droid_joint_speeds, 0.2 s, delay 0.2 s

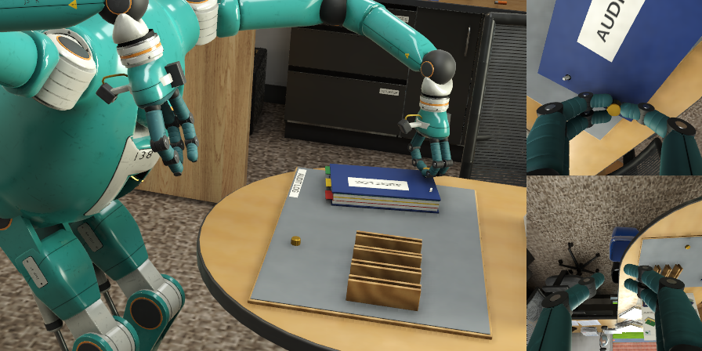R joints 90 128 -43 122 118 -75 -77, 415 -394 1033, 36 8 -93, -25 97 -1, 27, tips 0 -23 146, 12 21 147, -12 21 147. L joints 108 71 -88 76 -79 72 166, 615 333 783, 5 -4 -100, -76 65 -7, 9, tips 0 15 129, 12 -10 130, -12 -11 130. Torso joints 366. Base. Camera 971 -1397 1521, -36 84 -40, 91 42 6

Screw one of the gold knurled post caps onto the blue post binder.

[0.00, 0.00, 0.00, 0.00, 0.00, 0.00, 0.00, 0.79, 0.000, 0.000, 0.000, 0.000, 0.000, 0.000, 0.000, 0.000, 0.000, 0.00, -0.02, 0.00, -0.03, 0.00, 0.00, -0.01, 1.00, 0.000, 0.000, 0.000, 0.000, 0.000, 0.000, 0.000, 0.000, 0.000, 0.000, 0.000, 0.000, 0.00]
